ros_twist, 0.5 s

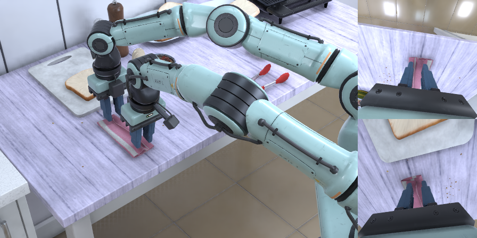R 525 -308 31, 0 0 -100, -74 -67 0, 24. L 434 -207 34, 13 -15 -98, 74 68 0, 23. Camera 208 815 921, 10 -78 -62, -99 -11 -3

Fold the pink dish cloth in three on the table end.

right_twist: {linear: {x: -0.018, y: -0.017, z: -0.024}, angular: {x: 0.00, y: 0.00, z: 0.00}}
right_gripper: {position: 0.024}
left_twist: {linear: {x: -0.014, y: -0.013, z: -0.025}, angular: {x: 0.00, y: 0.00, z: 0.00}}
left_gripper: {position: 0.023}
